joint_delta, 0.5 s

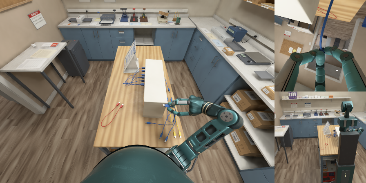R joints 59 29 108 69 -106 -144, 417 -175 340, 30 86 -42, -90 40 18, 9, tips 0 -8 152, 16 9 155, 10 -6 134. Torso joints 832. Base. Head 0 50. Camera 107 0 822, 64 0 -77, 0 -100 0

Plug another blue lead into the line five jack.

R500500500500500500491t500511494i487493494m499500500 B500500500
